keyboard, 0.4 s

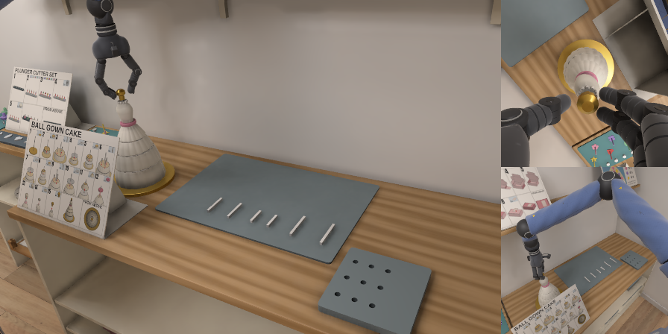R -463 452 1395, 0 100 1, -93 0 -38, 36, tips 0 -30 176, 15 29 178, -15 29 178. Base. Camera 788, -5 49 87, 100 10 0

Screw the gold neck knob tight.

> a3 w2 q43
